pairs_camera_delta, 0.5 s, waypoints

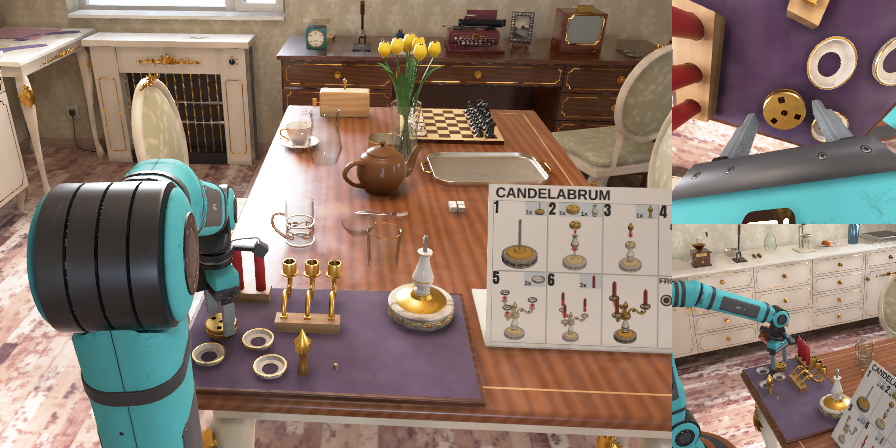R -216 174 1155, 0 89 46, 51 40 -76, 76. Camera 730, 0 -89 -46

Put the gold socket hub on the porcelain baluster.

position x=+0 y=+15 z=+7 rotation rx=+0.1 ry=+0.0 rz=+0.0
